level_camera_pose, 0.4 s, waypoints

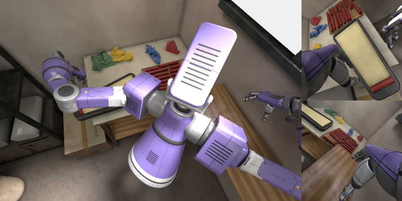R 500 634 325, 0 100 0, -43 0 90, 96, tips 15 -12 123, 21 106 124, 4 106 125, -13 107 122. L -448 761 565, -31 94 -16, -83 -35 -44, 17, tips 15 -24 124, 15 -70 126, 7 -43 74, -10 -40 66. Base. Camera 1006, 0 86 51, 100 0 0
R625658331500600500457500590096t500500500i500500500m500500500r500500500 L388690391469594484417465456017t500500500i500500500m500500500r500500500 B500500500

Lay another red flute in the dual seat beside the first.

L418694413474594480426467441017
